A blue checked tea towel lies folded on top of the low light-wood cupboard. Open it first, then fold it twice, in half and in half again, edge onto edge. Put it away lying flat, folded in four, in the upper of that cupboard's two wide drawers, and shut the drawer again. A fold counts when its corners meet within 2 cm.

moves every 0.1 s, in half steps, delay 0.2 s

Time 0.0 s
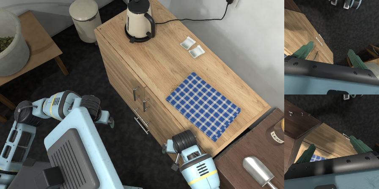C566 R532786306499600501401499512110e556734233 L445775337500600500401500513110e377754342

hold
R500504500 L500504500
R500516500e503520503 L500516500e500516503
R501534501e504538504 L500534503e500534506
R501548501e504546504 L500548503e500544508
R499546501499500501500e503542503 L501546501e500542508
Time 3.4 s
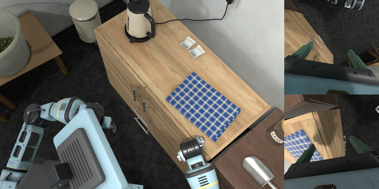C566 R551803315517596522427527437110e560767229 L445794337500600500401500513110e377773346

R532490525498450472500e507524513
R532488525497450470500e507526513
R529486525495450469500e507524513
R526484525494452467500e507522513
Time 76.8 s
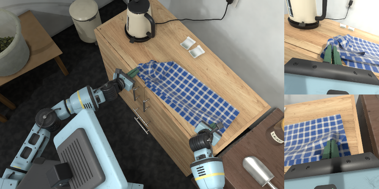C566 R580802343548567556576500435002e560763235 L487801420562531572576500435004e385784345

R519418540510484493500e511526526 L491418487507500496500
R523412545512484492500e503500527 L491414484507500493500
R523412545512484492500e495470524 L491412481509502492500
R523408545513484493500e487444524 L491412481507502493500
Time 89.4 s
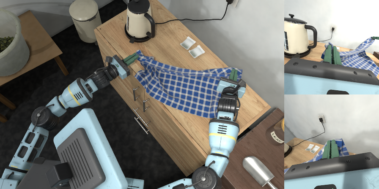C566 R601763395534525590593500464002e554753273 L488770423578502562562500422004e382781345

R494554479486500505500e505500485 L496566496491496511500
R491546473487500504500 L495562494491494511500
R490540469487500504500 L495558494490492510500
R490538463489500505500 L495556491490492510500
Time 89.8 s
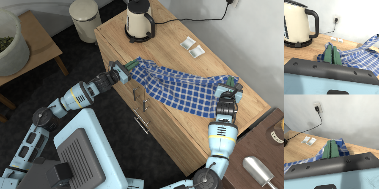C566 R600776391533536587593500464002e556755271 L487784422576513564564500423004e382785346

R490538460489498505500 L493556490490494512500
R490536457489498505500 L493556490490494512500
R490534457489500502500 L492556491490492510500
R491530464491500503500 L493546493491494508500
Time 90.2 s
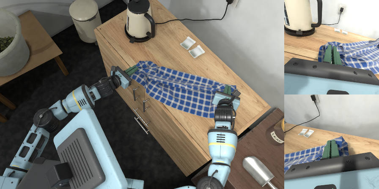C566 R598784383531544584594500465002e558756264 L486797421571524566568500427004e381790346

R492522474493500504500 L494532497494496505500
R495512486496500501500 L497518497
L499508499500498503500
hold
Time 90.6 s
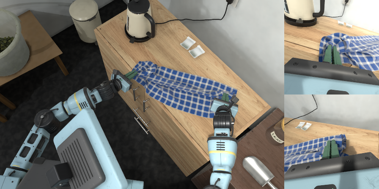C566 R596789376530549581594501465002e560760257 L485805419567531567571500429004e380793346

hold
hold
hold
hold
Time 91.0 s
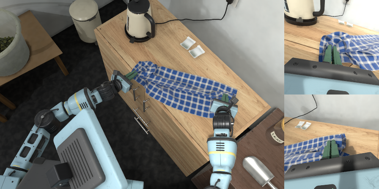C566 R596790376531550581594500465002e560761257 L485806419567532568571501430004e380793346

hold
hold
hold
hold
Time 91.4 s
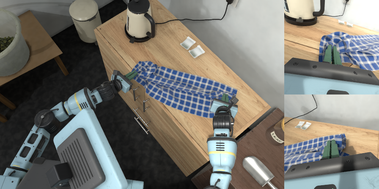C566 R596790376531550581594500465002e560761257 L485806419567532568571501430004e380793346

hold
hold
hold
hold
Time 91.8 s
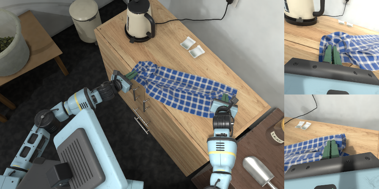C566 R596790376531550581594500465002e560761257 L485806419567531568571501430004e380793346

hold
hold
hold
hold
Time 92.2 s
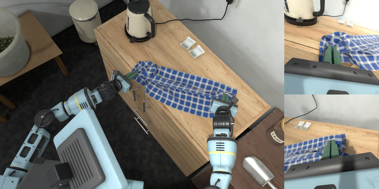C566 R596790376531550581594500465002e560761257 L485806419567531568571501430004e380793346

hold
hold
hold
hold
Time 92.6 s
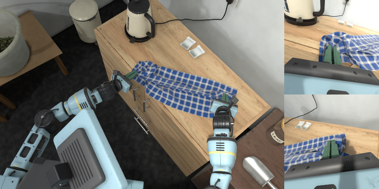C566 R596790376531550581594500465002e560761257 L485806419567532568571501430004e380793346

hold
hold
hold
hold
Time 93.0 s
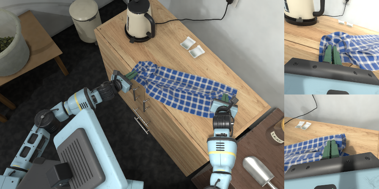C566 R596790376531550581594500465002e560761257 L485806419567531568571501430004e380793346

hold
hold
hold
hold
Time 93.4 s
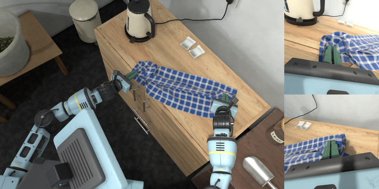C566 R596790376531550581594500465002e560761257 L485806419567531568571501430004e380793346

hold
hold
hold
hold
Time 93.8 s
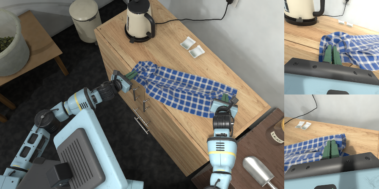C566 R596790376531550581594500465002e560761257 L485806419567532568571501430004e380793346

hold
R488504511 L483498516
R474510522 L466498531
R462512530 L458502543499498499500
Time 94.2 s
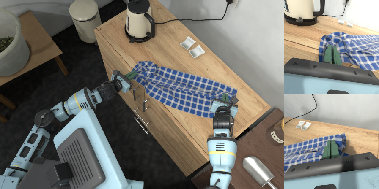C566 R596790376531550581594500465002e560761257 L485806419567531568571501430004e380793346

R459514530 L459506544
R459514530 L462510541500496500500
R462512527 L463514540
R467510523 L472516534500496500500
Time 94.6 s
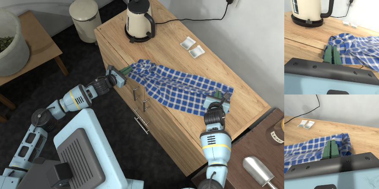C566 R587793382531550581594500465002e558756262 L477807428566531568572500430004e377792347

R473508518 L479512528500496500500
R484504509 L488508514
hold
hold
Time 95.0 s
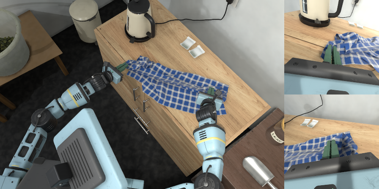C566 R581794387531550581594500465002e556754267 L471810434565531569573500432004e376792347

hold
hold
L501498501501498499516
L501492501503498500528
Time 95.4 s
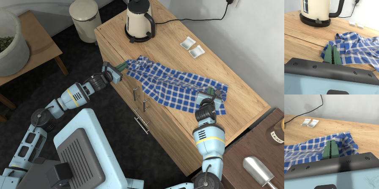C566 R580795387530550581594500465002e556753267 L471810434565531569573500432004e376793347

L499478496504500499500
L496462493504500496507
R499500501 L488462490500498489500
L482466484498498483500
